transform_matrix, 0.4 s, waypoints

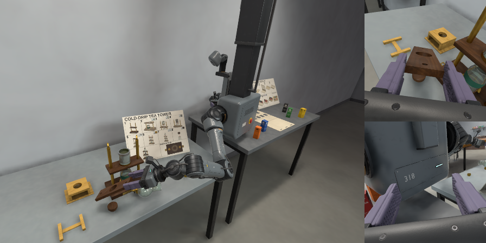R 227 -135 224, -71 70 10, 70 71 4, 81. L 23 850 177, 70 61 -37, 65 -76 -3, 57. Base. Camera -538 1163 757, 60 -67 -42, -73 -68 5
right matrix: 0.045 0.701 -0.712 0.227 -0.097 0.712 0.695 -0.135 0.994 0.037 0.100 0.224; gripper: 0.081
left matrix: 0.298 0.646 0.703 0.023 0.216 -0.763 0.609 0.850 0.930 -0.030 -0.367 0.177; gripper: 0.057
base: 0.000 0.000 0.000

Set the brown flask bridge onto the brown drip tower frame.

right matrix: 0.045 0.701 -0.712 0.227 -0.096 0.712 0.696 -0.136 0.994 0.037 0.100 0.226
left matrix: 0.161 0.652 0.741 0.026 0.137 -0.758 0.638 0.851 0.977 -0.001 -0.211 0.210; gripper: 0.048
